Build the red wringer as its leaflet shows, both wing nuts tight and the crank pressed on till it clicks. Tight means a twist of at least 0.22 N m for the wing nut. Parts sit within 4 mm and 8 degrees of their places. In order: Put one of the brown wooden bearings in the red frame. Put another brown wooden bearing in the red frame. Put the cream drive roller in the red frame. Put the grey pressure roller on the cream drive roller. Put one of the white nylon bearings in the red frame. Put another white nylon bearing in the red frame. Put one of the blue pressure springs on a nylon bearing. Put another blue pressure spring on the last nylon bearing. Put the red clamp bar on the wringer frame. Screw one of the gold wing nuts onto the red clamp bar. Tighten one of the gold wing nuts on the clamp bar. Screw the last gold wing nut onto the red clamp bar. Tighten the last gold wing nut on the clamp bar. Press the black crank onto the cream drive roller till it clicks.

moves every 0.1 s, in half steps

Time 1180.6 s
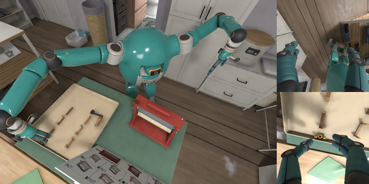C554 R381677298500600501599500488051t500465645i512533647m488533647e400609370 L637650415500600500425500434126t500575645i512426647m488426647e645605488

R491510492
hold
hold
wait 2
R500502500t500499501i500502500m500502500
R499506502
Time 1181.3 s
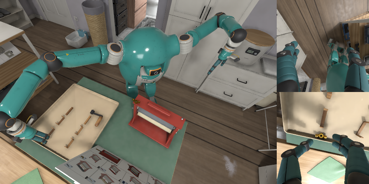C554 R380678297500600500599500488051t500465645i512533647m488533647e401610368 L637650415500600500425500434126t500575645i512426647m488426647e645605488

R496510502
R496510502
R496510502500502500500
R496510502
R496510502
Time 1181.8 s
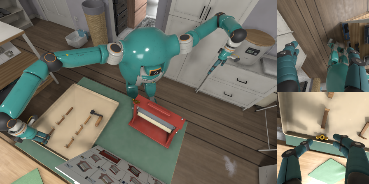C554 R379681298500600500599500487054t500464646i512535647m488535647e401611368 L637650415500600500425500434126t500575645i512426647m488426647e645605488

R499512502
R500512500
R500512500
R499510502500502500500
hold
